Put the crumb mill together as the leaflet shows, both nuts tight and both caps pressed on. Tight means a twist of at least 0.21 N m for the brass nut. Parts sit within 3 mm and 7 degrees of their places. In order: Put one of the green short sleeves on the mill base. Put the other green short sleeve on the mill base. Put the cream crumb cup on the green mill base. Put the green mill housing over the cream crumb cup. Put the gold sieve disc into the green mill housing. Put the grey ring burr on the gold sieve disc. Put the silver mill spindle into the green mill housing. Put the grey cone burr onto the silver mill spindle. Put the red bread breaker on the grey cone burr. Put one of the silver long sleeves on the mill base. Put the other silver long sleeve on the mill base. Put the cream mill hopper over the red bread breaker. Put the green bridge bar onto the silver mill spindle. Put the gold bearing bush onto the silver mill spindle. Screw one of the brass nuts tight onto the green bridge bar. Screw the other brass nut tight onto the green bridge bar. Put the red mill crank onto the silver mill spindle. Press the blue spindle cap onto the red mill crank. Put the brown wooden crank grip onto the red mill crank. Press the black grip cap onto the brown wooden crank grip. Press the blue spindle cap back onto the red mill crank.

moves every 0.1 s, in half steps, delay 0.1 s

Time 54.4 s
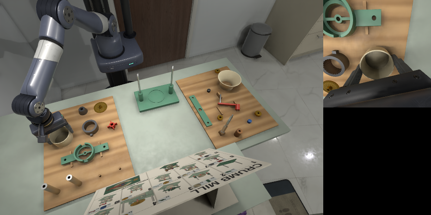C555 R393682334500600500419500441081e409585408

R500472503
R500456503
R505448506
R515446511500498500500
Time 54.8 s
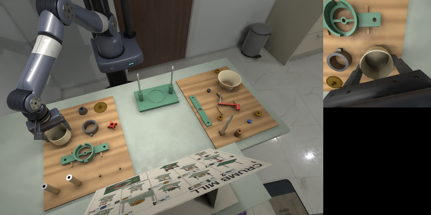C555 R393675334500600500419500441081e409582410

R535442522500494500500
R554440532500492500500
R567442537500490500500
R572446538500490500500
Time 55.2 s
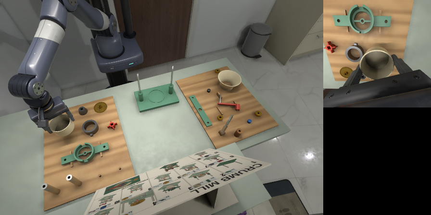C555 R403662339500600500422499437081e414574416

R575446538502490499500
R577444540502488499500
R574444539500486500500
R575442541500486500500
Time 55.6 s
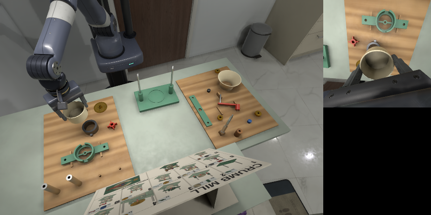C555 R419650347500600500428500430081e422564426

R575444541502486499500
R572444541502486499500
R574442542500486500500
R575442544500486500500
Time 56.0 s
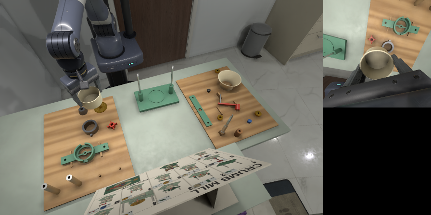C555 R438636358499600500437499422081e429556439

R578446544502484499500
R575452544502482499500
R572466543499482498500
R572478543499482498500
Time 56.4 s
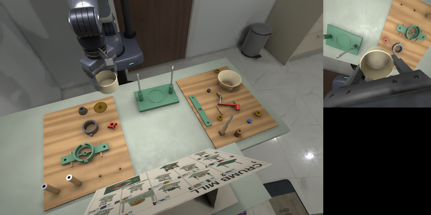C555 R453627366499600500446499416081e433553446

R575488547502480499500
R573496548502478499500
R574500549500478500500
R576502551500478500500
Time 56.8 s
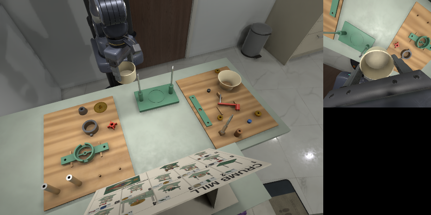C555 R469625376500600499460499408081e436551452

R574502549502478499500
R573500548502478499500
R570500548502478499500
R565504547502480499500
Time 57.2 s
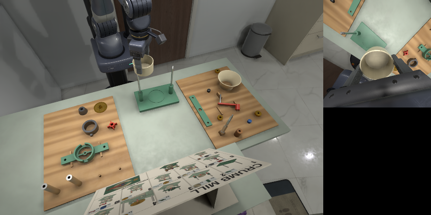C555 R486626387499600500476500403081e440551456

R547520536499484498500
R530538522499490498500
R513552509
R503562503
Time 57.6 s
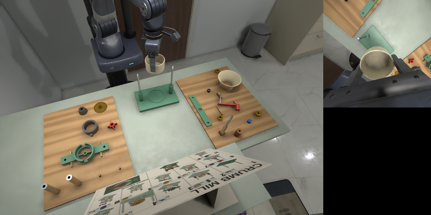C555 R496634394500600500487500401081e444551457

R497566500
R497566500
R497566500
R496566501
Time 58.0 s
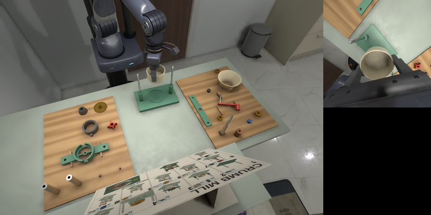C555 R496647394500600500486500401081e447553454

R498566501
R498564501
R497566500
R497564500
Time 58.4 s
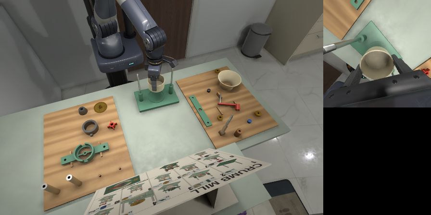C555 R496662394500600500486500401081e451556449

R497562500
R498554501
R498540501
R497524500
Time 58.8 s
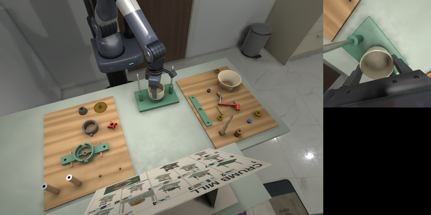C555 R496675394500600500486500401081e455560443

R499514498
R500508500
R498504501
hold
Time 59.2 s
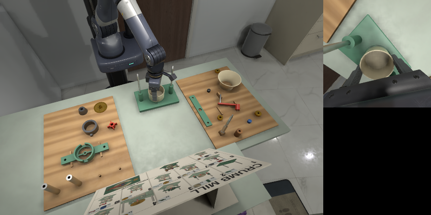C555 R496679393500600500486500401081e457562441

R498500501
hold
R498500501
hold
R498500501500500500519
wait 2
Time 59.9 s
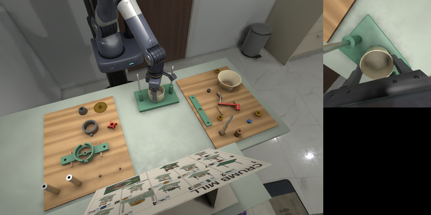C555 R496679393500600500487500401084e457562441

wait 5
R497500500
hold
hold
hold
